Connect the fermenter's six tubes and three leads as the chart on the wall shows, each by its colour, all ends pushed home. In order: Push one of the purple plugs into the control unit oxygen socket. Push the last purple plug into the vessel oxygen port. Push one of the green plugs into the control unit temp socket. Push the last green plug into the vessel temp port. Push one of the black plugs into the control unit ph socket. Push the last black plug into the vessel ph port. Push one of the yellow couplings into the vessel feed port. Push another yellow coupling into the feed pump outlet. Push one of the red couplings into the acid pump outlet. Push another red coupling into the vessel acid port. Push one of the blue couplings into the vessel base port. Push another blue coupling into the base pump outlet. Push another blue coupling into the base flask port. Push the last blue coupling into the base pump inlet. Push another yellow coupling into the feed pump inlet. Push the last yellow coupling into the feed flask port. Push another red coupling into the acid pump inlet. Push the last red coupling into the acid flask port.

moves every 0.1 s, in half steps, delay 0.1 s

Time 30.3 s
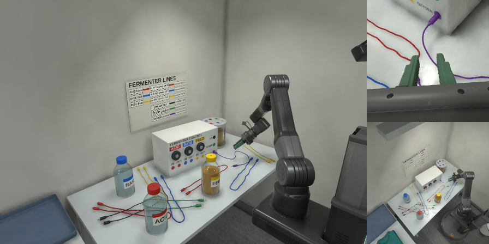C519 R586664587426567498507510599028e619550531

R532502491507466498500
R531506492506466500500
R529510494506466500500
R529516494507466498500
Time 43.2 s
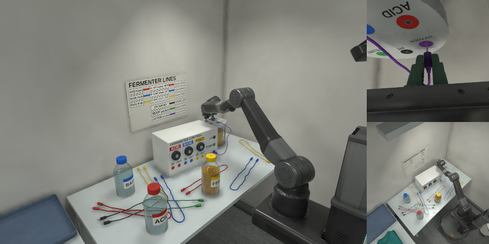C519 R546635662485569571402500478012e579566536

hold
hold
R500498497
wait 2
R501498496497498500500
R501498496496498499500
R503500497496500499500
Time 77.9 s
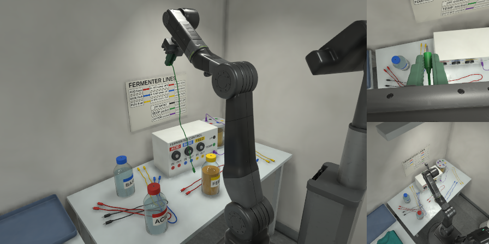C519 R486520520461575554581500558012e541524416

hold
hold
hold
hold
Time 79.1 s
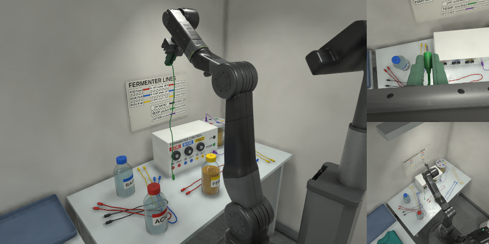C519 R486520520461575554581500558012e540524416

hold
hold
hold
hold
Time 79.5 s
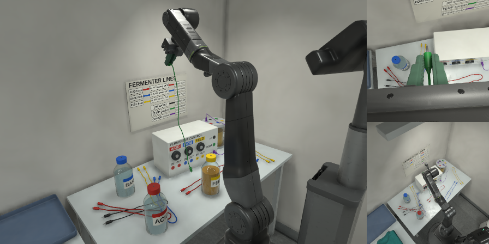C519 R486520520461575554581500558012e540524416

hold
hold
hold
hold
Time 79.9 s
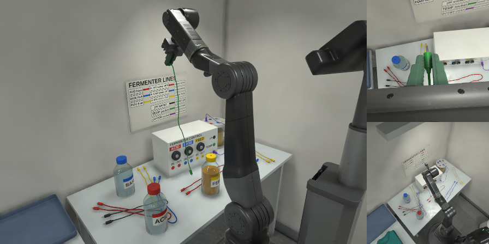C519 R486520520461575554581500558012e540524416

hold
B500498500
B500491500
B500481500
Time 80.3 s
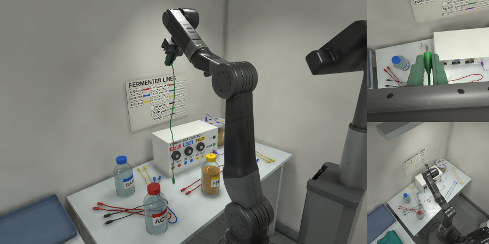C519 R486520520461575554581500558012e542524417

B500470500
B500460500
B500452500
B500445500
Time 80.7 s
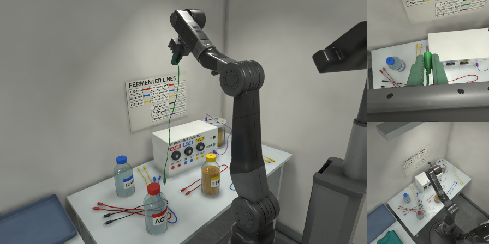C519 R497520530461575554581500558012e554524428

B500440500
B500437500
B500435499
B500435499
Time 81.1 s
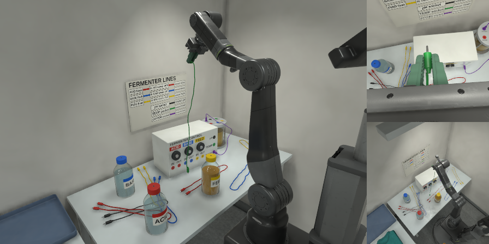C519 R517520549461575554581500558012e575524447

B500437500
B500441500
B500446500
B500453500
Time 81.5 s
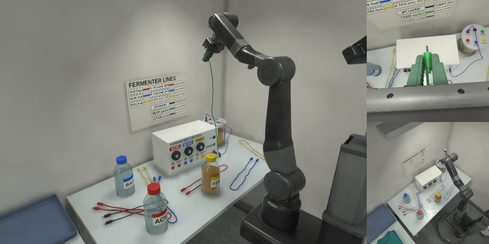C519 R538520567461575554581500558012e594524465

B500461500
B500470500
B500481500
B500491500
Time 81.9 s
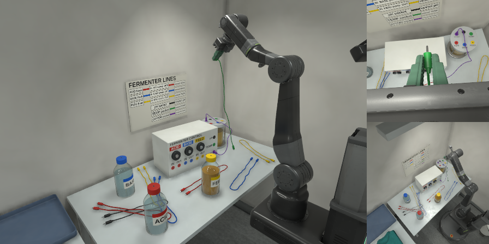C519 R550520578461575554581500558012e604524474

hold
hold
hold
hold
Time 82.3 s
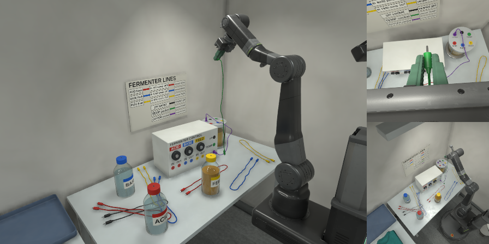C519 R550520579461575554581500558012e605524474

hold
hold
hold
hold
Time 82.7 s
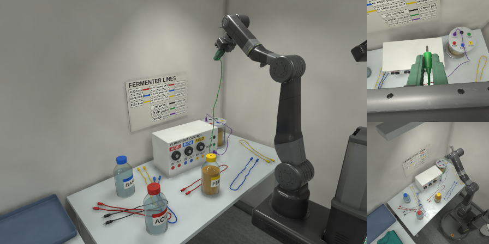C519 R550520579461575554581500558012e605524474

hold
hold
hold
hold
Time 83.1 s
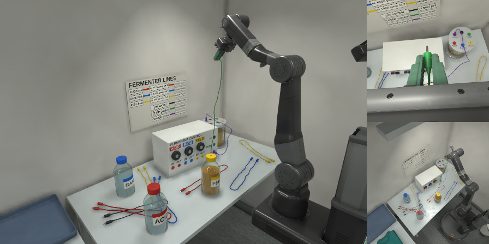C519 R550520579461575554581500558012e605524474

hold
hold
hold
hold
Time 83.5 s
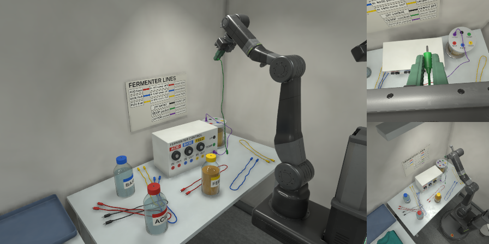C519 R550520579461575554581500558012e605524474

hold
hold
hold
hold
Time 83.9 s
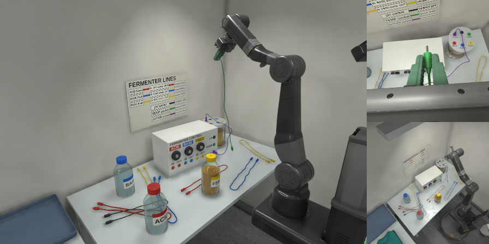C519 R550520579461575554581500558012e605524474

hold
hold
hold
hold
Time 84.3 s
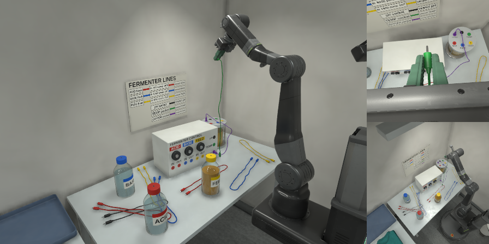C519 R550520579461575554581500558012e605524474

hold
hold
hold
hold
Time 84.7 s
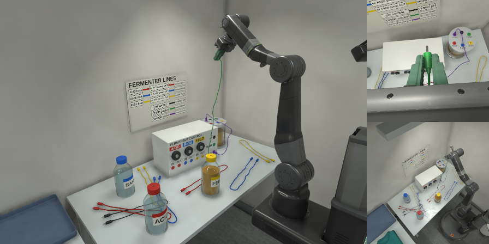C519 R550520579461575554581500558012e605524474

hold
hold
hold
hold
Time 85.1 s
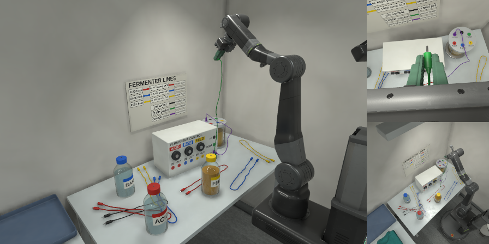C519 R550520579461575554581500558012e605524474

hold
hold
hold
hold
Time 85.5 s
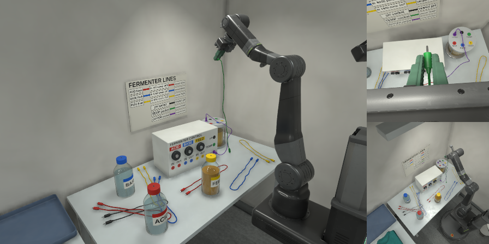C519 R550520579461575554581500558012e605524474

hold
hold
hold
hold
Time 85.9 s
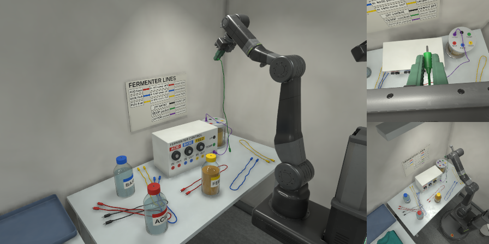C519 R550520579461575554581500558012e605524474

hold
hold
hold
hold
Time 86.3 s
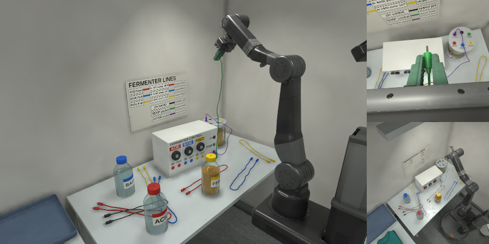C519 R550520579461575554581500558012e605524474

hold
hold
hold
hold
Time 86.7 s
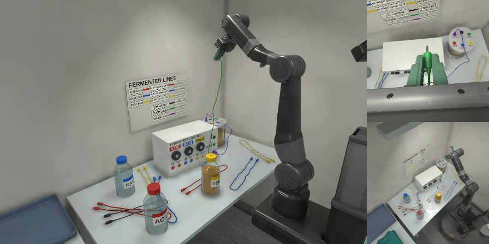C519 R550520579461575554581500558012e605524474

hold
hold
hold
R501500496
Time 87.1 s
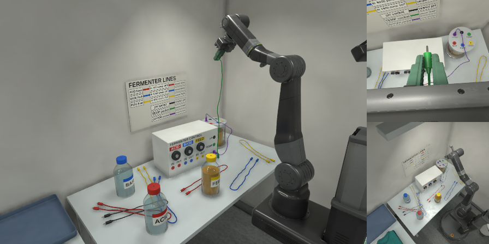C519 R550520579461575554581500558012e605524474

R501500493500498500500
R504502490
R508504488500498500500
R510506482500496500500
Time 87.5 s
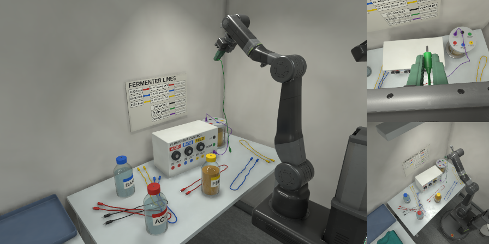C519 R551521577461575554581500559012e606523472

R512508481500494500500
R514508478500494500500
R515508476500492500500
R514510475500492500500
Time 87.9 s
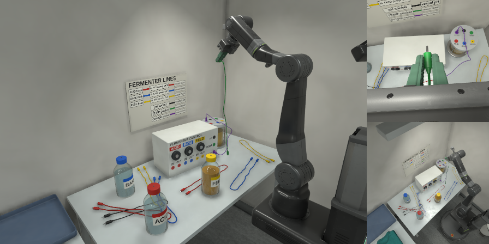C519 R553523573458575552578500562012e610522467

R511512475500494500500
R510512477500494500500
R511512478500492500500
R513512477500492500500
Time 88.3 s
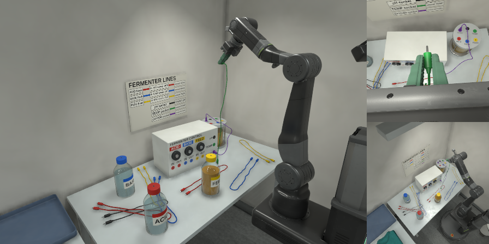C519 R556526568456575550575500567012e614522461

R512512474500494500500
R512512474500494500500
R513512477500492500500
R510514480500494500500
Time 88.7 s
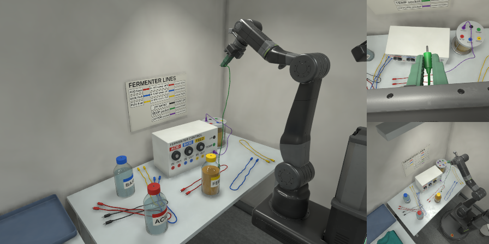C519 R559529563453574547571500571012e618521456

R509516484500496500500
R509518487500496500500
R509520492500496500500
R507524498
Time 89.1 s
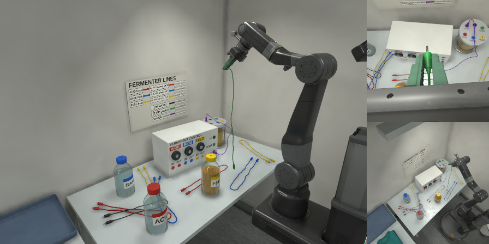C519 R561532560451574546568500573012e620522452

R509528502
R509530505
R509530508
R508530509
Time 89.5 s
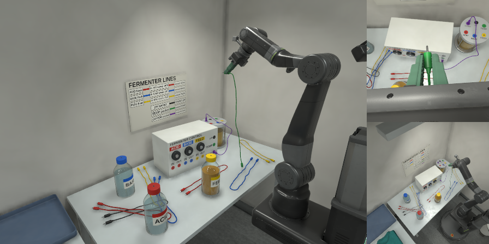C519 R563539561450574545568500574012e621522450

R511530509500498500500
R516530512500496500500
R521526516500494500500
R526528522498494499500
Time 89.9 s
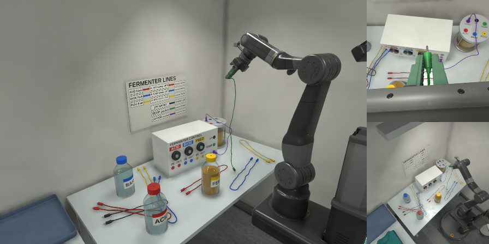C519 R566545564449574544566500575012e620522451

R529530528500492500500
R533530529500490500500
R536530526500490500500
R534532528501490498500
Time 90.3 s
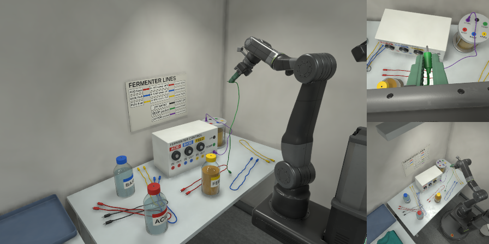C519 R572552570447574541561500579012e618521455

R532538528501490498500
R532540528500490500500
R533542526500490500500
R533544529498488499500
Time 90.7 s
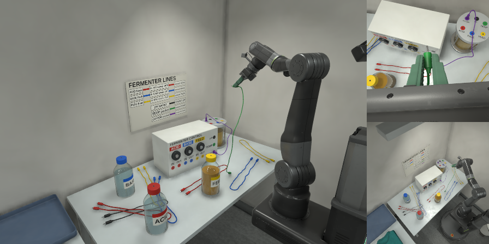C519 R580561576443574537554500584012e616522462

R529544528498488499500
R518528519500492500500
hold
hold
